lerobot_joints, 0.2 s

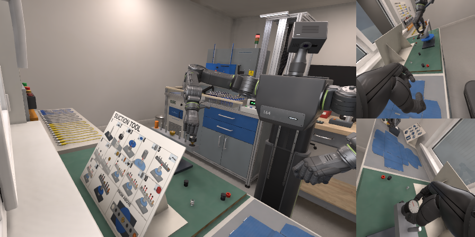R joints 111 61 -123 114 90 -36 4, 502 -198 988, 3 -1 -100, 68 73 1, 16, tips 14 19 104, 14 57 105, 6 38 53, -9 36 47, -18 36 43. L joints 67 71 -72 113 107 -57 -17, 440 211 982, -21 -15 -96, -57 82 0, 17, tips 14 -19 90, 14 -60 92, 5 -37 62, -8 -34 55, -18 -33 50. Torso joints 739. Base. Camera 1056 289 1273, -66 -70 -27, -74 67 8
{"right_j1.pos": 111.5, "right_j2.pos": 61.4, "right_j3.pos": -122.7, "right_j4.pos": 113.8, "right_j5.pos": 90.2, "right_j6.pos": -35.8, "right_j7.pos": 3.5, "right_grip.pos": 20, "right_thumb_x.pos": 14.0, "right_thumb_y.pos": 18.7, "right_thumb_z.pos": 104.5, "right_index_x.pos": 13.6, "right_index_y.pos": 57.2, "right_index_z.pos": 105.5, "right_middle_x.pos": 5.8, "right_middle_y.pos": 38.0, "right_middle_z.pos": 53.0, "right_ring_x.pos": -8.8, "right_ring_y.pos": 35.7, "right_ring_z.pos": 47.3, "right_little_x.pos": -18.4, "right_little_y.pos": 35.5, "right_little_z.pos": 43.0, "left_j1.pos": 67.1, "left_j2.pos": 71.0, "left_j3.pos": -72.2, "left_j4.pos": 112.7, "left_j5.pos": 106.7, "left_j6.pos": -56.9, "left_j7.pos": -17.0, "left_grip.pos": 21, "left_thumb_x.pos": 14.1, "left_thumb_y.pos": -19.0, "left_thumb_z.pos": 90.5, "left_index_x.pos": 13.9, "left_index_y.pos": -60.1, "left_index_z.pos": 91.6, "left_middle_x.pos": 5.4, "left_middle_y.pos": -36.6, "left_middle_z.pos": 61.9, "left_ring_x.pos": -8.3, "left_ring_y.pos": -33.9, "left_ring_z.pos": 55.1, "left_little_x.pos": -17.6, "left_little_y.pos": -33.0, "left_little_z.pos": 50.0, "t1.pos": 738.7, "forward.pos": 0.0, "left.pos": 0.0, "turn_left.pos": 0.0}

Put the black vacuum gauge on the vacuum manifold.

{"right_j1.pos": 111.0, "right_j2.pos": 61.3, "right_j3.pos": -122.9, "right_j4.pos": 113.6, "right_j5.pos": 89.9, "right_j6.pos": -35.4, "right_j7.pos": 3.4, "right_grip.pos": 1, "right_thumb_x.pos": 15.2, "right_thumb_y.pos": 33.6, "right_thumb_z.pos": 100.3, "right_index_x.pos": 15.2, "right_index_y.pos": 42.0, "right_index_z.pos": 101.2, "right_middle_x.pos": 5.8, "right_middle_y.pos": 38.0, "right_middle_z.pos": 53.0, "right_ring_x.pos": -9.0, "right_ring_y.pos": 35.9, "right_ring_z.pos": 47.2, "right_little_x.pos": -18.1, "right_little_y.pos": 35.6, "right_little_z.pos": 43.0, "left_j1.pos": 67.1, "left_j2.pos": 71.0, "left_j3.pos": -72.2, "left_j4.pos": 112.7, "left_j5.pos": 106.7, "left_j6.pos": -56.9, "left_j7.pos": -17.0, "left_grip.pos": 21, "left_thumb_x.pos": 13.3, "left_thumb_y.pos": -18.5, "left_thumb_z.pos": 90.5, "left_index_x.pos": 13.9, "left_index_y.pos": -60.1, "left_index_z.pos": 91.6, "left_middle_x.pos": 5.4, "left_middle_y.pos": -36.7, "left_middle_z.pos": 61.5, "left_ring_x.pos": -8.4, "left_ring_y.pos": -33.8, "left_ring_z.pos": 55.0, "left_little_x.pos": -17.8, "left_little_y.pos": -33.0, "left_little_z.pos": 49.7, "t1.pos": 738.8, "forward.pos": 0.0, "left.pos": -0.1, "turn_left.pos": 0.0}
